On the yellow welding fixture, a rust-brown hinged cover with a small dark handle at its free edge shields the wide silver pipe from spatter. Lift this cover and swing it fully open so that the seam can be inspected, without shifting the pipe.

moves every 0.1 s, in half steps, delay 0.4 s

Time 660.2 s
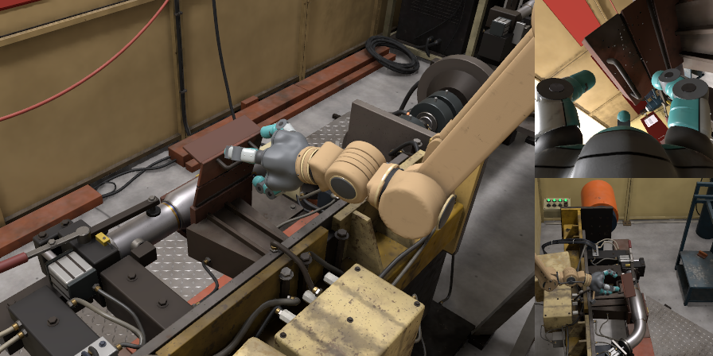C537 R503642454432536564454547424080t500449620i544525619m456525620e582548389

R514480486488498488500
R506492494494498494500
R500500502498500498500
hold
hold
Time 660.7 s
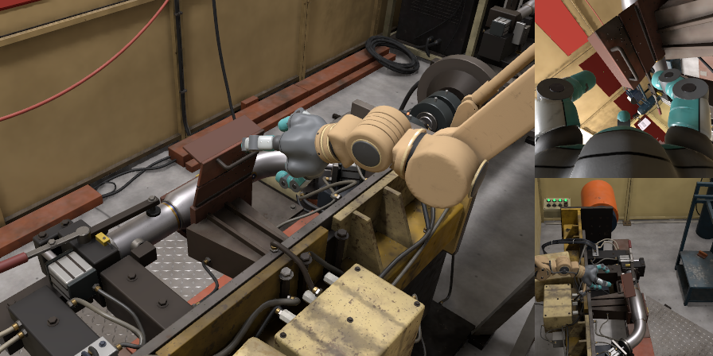C537 R510634447437552558460543419080t500450619i544525619m456525620e594536379

hold
hold
R500502502
R500502500
hold
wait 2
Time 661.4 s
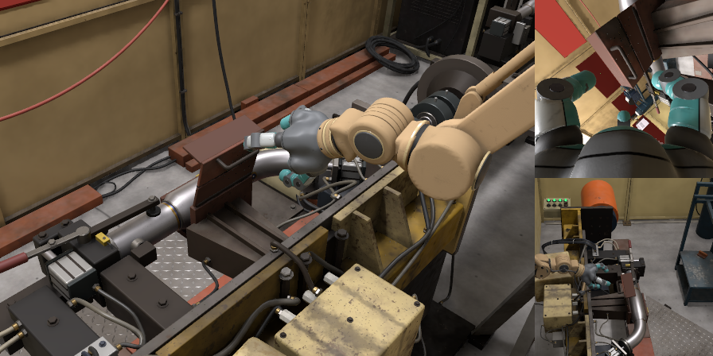C537 R510633447438553557461542418080t500450619i544525619m456525620e595535379

hold
hold
hold
hold
hold
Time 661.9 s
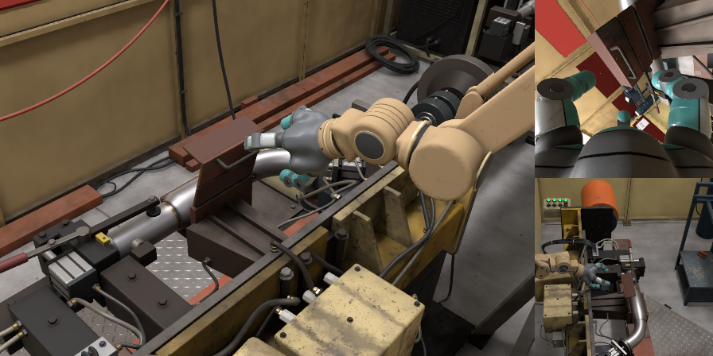C537 R510633447438553557461542418080t500450619i544525619m456525620e595535378

hold
hold
hold
hold
